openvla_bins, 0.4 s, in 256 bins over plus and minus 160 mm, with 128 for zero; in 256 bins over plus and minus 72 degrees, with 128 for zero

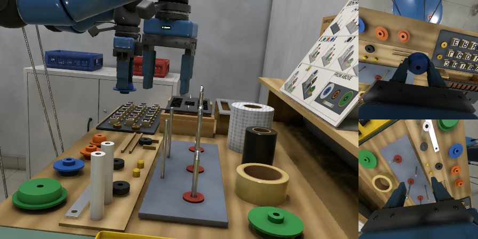R -26 -68 665, -9 97 23, -95 -16 28, 65. L -150 -100 933, -8 97 24, 7 -23 97, 48. Base. Camera 303, 8 -97 -24

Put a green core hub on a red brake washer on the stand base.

65 142 95 124 153 136 255 177 104 108 128 128 128 104 128 128 128
